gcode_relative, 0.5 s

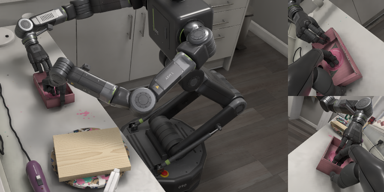R 569 -103 789, -20 32 -93, -5 94 34, 16, tips 15 34 123, 23 64 125, 6 65 124, -9 41 62, -22 40 56. L 569 43 778, 0 6 -100, -9 99 6, 58, tips 15 -8 124, 24 -81 125, 6 -81 125, -9 -41 64, -21 -39 59. Base. Camera 847 1210 1775, -39 -67 -63, -90 42 10

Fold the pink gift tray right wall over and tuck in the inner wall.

T1 G91 G1 X0.0 Y-0.7 Z-1.5 A0.5 B1.9 C1.1 S0.0
T1 M100 (thumb) -0.3 6.6 -2.2
T1 M100 (index) 0.2 -3.8 -1.3
T1 M100 (middle) 0.1 -5.3 -1.2
T1 M100 (ring) -0.9 -0.3 -0.2
T1 M100 (little) 0.8 0.0 -1.1
T2 G91 G1 X0.0 Y0.0 Z0.0 A0.0 B0.0 C0.0 S55.5
